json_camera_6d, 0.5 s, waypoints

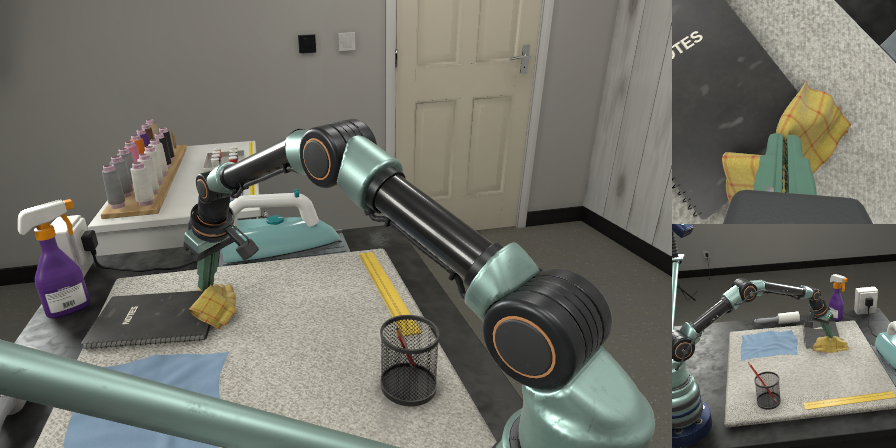R -241 107 900, -24 72 65, 63 -39 67, 2. Camera 1293, -4 -91 -40
{"arm": {"position": [-0.241, 0.107, 0.900], "rotation": [-0.738, -0.571, 0.359, 0.631, -0.395, 0.668], "gripper": 0.002}}

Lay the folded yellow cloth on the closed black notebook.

{"arm": {"position": [-0.309, 0.128, 0.876], "rotation": [-0.850, -0.484, 0.207, 0.454, -0.474, 0.754], "gripper": 0.004}}
